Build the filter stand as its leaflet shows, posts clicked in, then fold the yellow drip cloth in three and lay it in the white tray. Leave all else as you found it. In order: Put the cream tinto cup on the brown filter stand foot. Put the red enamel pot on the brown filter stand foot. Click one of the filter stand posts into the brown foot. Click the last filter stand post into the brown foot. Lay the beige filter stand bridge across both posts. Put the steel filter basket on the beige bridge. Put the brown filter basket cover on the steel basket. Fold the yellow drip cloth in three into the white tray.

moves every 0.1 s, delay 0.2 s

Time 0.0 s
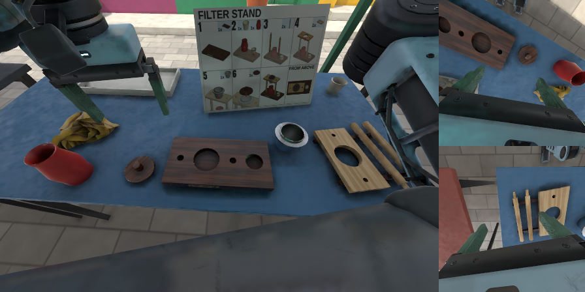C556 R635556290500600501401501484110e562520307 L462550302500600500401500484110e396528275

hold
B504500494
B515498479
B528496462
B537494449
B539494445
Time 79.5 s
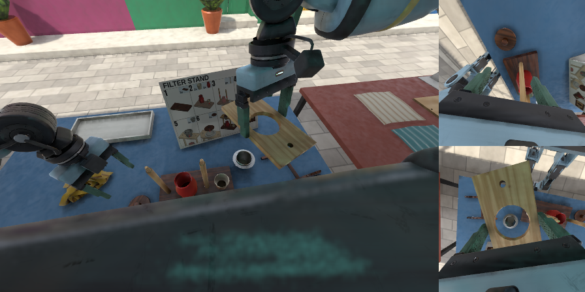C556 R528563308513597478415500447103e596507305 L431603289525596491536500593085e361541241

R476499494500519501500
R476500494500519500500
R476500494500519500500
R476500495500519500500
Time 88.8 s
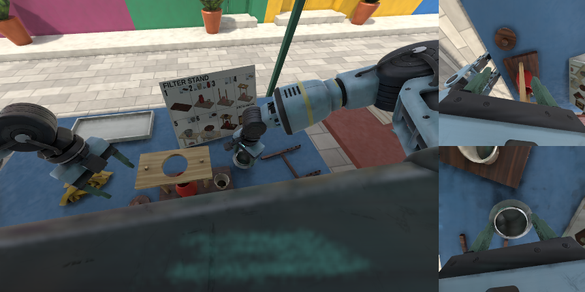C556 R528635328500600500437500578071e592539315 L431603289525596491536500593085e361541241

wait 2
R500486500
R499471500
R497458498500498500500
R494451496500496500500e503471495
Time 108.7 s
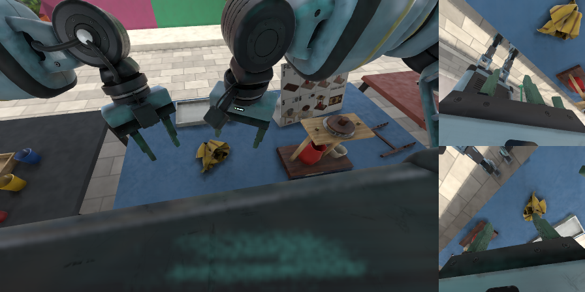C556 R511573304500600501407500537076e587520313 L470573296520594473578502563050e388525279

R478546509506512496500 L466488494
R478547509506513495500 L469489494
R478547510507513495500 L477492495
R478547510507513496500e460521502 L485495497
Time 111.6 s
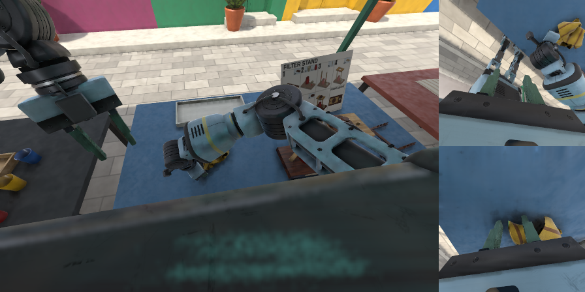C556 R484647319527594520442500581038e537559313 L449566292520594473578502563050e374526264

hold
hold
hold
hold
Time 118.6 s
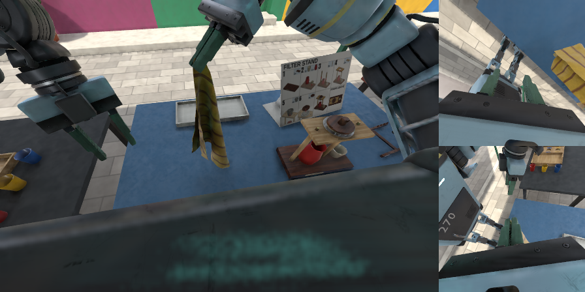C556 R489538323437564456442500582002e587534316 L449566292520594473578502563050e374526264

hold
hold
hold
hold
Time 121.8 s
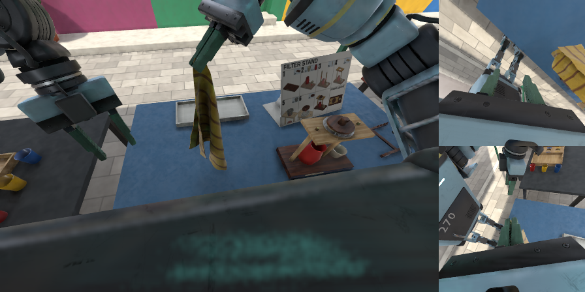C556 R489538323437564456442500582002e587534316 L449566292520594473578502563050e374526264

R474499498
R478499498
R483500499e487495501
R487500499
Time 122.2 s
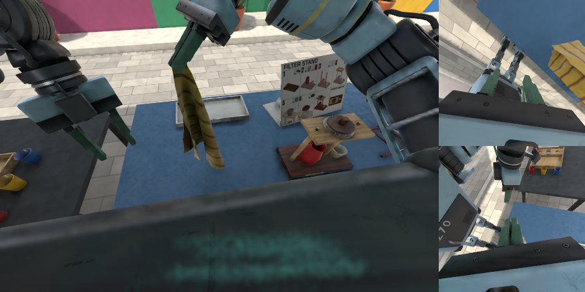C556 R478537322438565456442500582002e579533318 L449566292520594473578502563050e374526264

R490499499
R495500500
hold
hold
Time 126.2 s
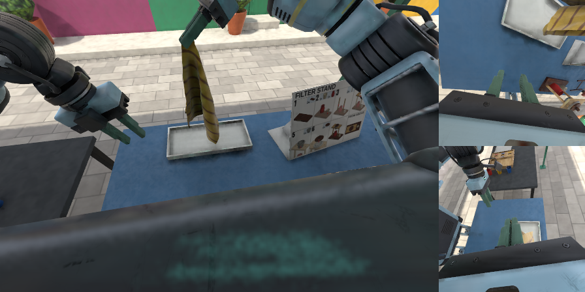C556 R480537350428564473465500593002e574531318 L449576307528596505593472525034e370534261

L500509517514512496500
L500509517514512495500
L500509517514511495500
L500510517514511496500e495508491
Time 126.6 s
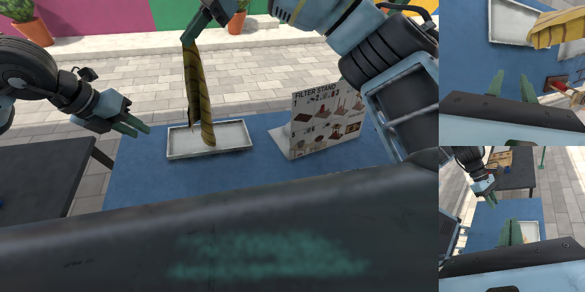C556 R480537351428564474466500594002e574531318 L449580316537591520593462498034e368539258

L501509516515512496500
L501509516515512496500
L500509516514512496500
R500500500 L500508516514512496500
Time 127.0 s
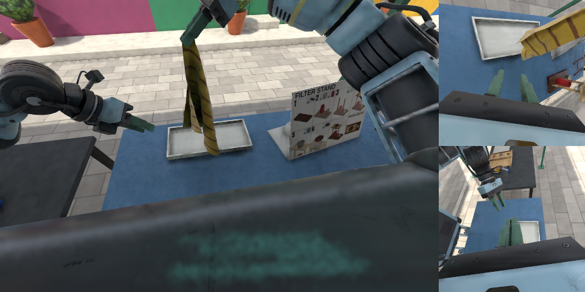C556 R480537351428564474466500594002e574531318 L449585323548582531587460472034e366543254

L501508516514512495500
L501508516514512495500
L500508516514512496500
L501508515515512496500
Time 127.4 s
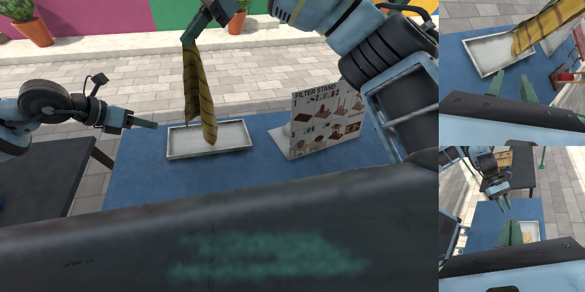C556 R480538351428564474466500594002e574531318 L449588329558573537579462452034e365549252

L501508515515512496500
L501508515514512496500
L501508515514512496500
L500508514515512496500
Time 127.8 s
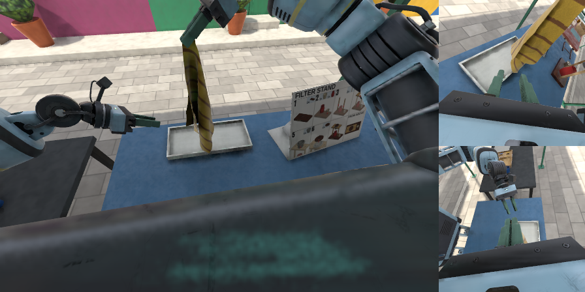C556 R480538351428564474466500594002e574531318 L450592337570559540564472429034e366555252

L500508514515512496500
L500508514514512496500
L501508514514512496500
L501507512513511496500
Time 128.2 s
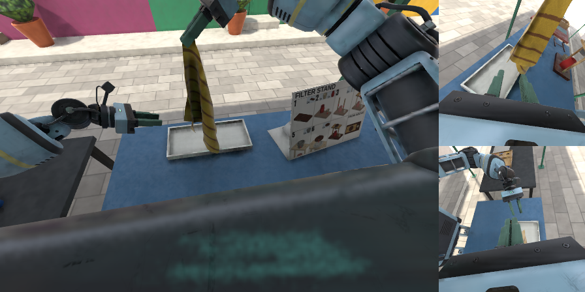C556 R480538351428564474466500594002e574531318 L450596343581546537548485414034e369565254

L501506509510508497500
L500504506507505498500
L500502503504503499500
hold
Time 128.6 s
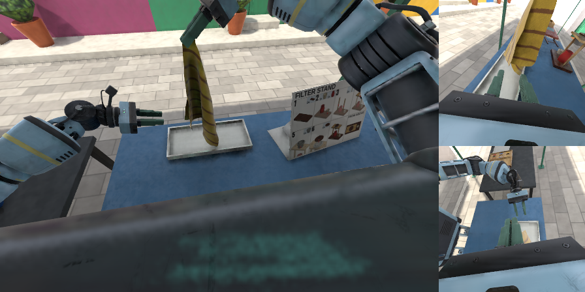C556 R480538351428564474466500594002e574531318 L450599348588535532535498406034e375574257

hold
hold
hold
hold
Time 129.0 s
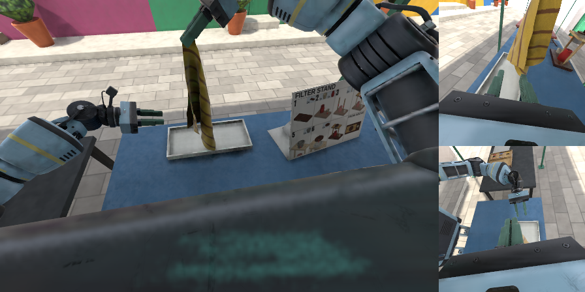C556 R480538351428564474466500594002e574531318 L450599348589534531533500406034e376575258

hold
hold
hold
hold
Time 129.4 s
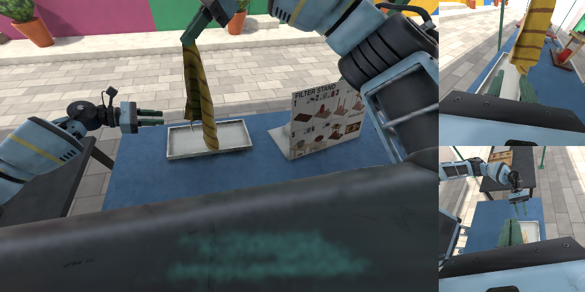C556 R480538351428564474466500594002e574531318 L450599348589534531533500406034e376575258

hold
hold
hold
hold
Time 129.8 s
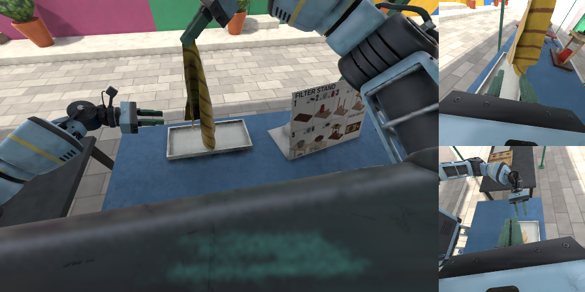C556 R480538351428564474466500594002e574531318 L450599348589534531533500406034e376575258

hold
hold
hold
hold
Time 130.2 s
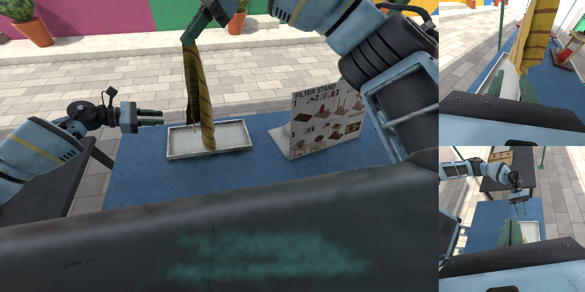C556 R480538351428564474466500594002e574531318 L450599348589534531533500406034e376575258

hold
hold
hold
hold
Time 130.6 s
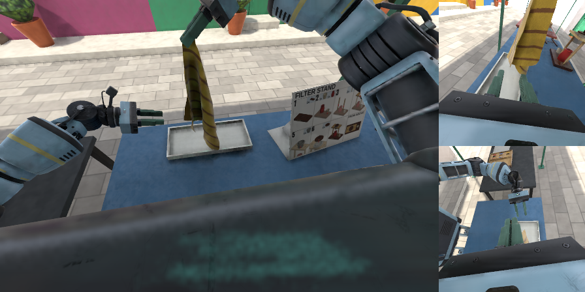C556 R480538351428564474466500594002e574531318 L450599348589534531533500406034e376575258

hold
hold
hold
hold
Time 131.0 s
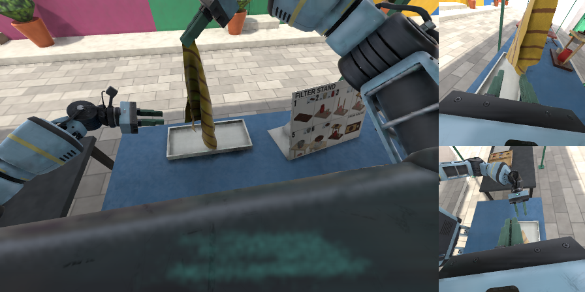C556 R480538351428564474466500594002e574531318 L450599348589534531533500406034e376575258

hold
hold
hold
hold
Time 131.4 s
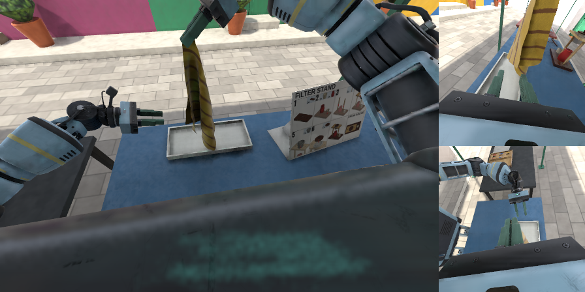C556 R480538351428564474466500594002e574531318 L450599348589534531533500406034e376575258

hold
hold
hold
hold
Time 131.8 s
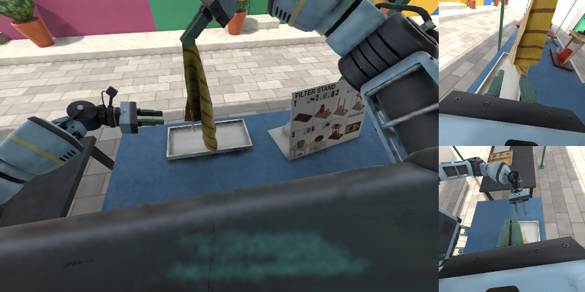C556 R480538351428564474466500594002e574531318 L450599348589534531533500406034e376575258

hold
hold
hold
hold
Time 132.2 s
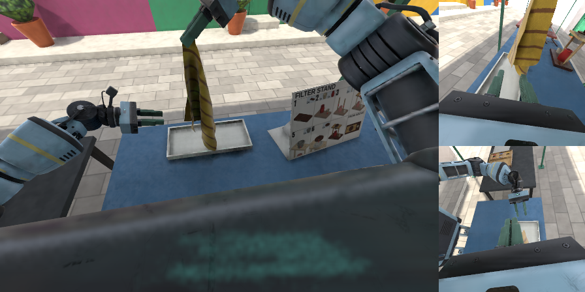C556 R480538351428564474466500594002e574531318 L450599348589534531533500406034e376575258

hold
hold
hold
hold
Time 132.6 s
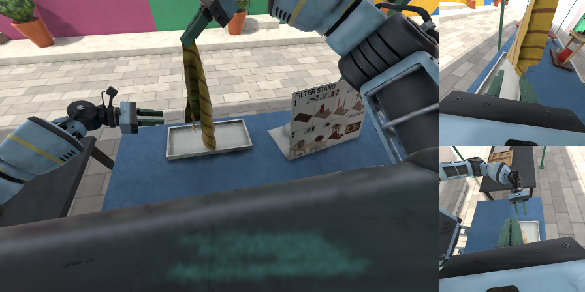C556 R480538351428564474466500594002e574531318 L450599348589534531533500406034e376575258

hold
hold
hold
hold
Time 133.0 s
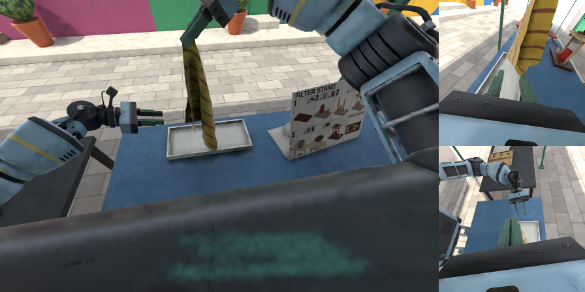C556 R480538351428564474466500594002e574531318 L450599348589534531533500406034e376575258

hold
hold
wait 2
L511505503
L522510506
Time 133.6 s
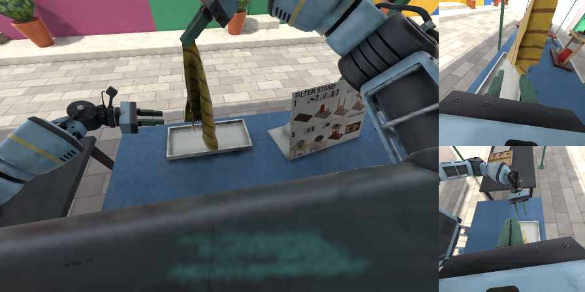C556 R480538351428564474466500594002e574531318 L450599348589534531533500406034e376575258

L530514508
L532515509
L527512508
L520509507
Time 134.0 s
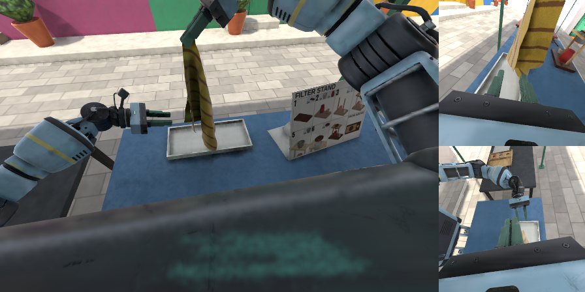C556 R480538351428564474466500594002e574531318 L458603350589534531533500406034e380578262

L515506505e508500509
L511504504
L506502502
hold
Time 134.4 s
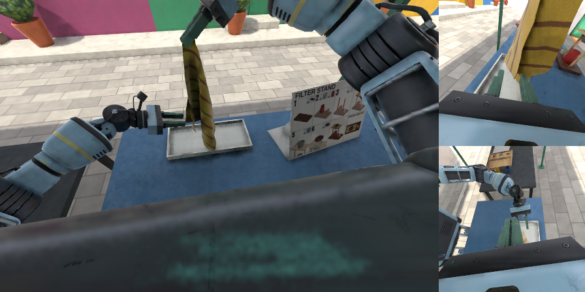C556 R480538351428564474466500594002e574531318 L468607353589534531533500406034e386580267

L500500500
hold
hold
hold
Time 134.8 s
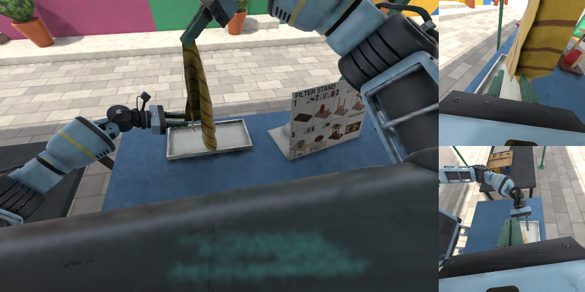C556 R480537351428564474466500594002e574531318 L470608354589534531533500406034e387580268

hold
hold
hold
hold
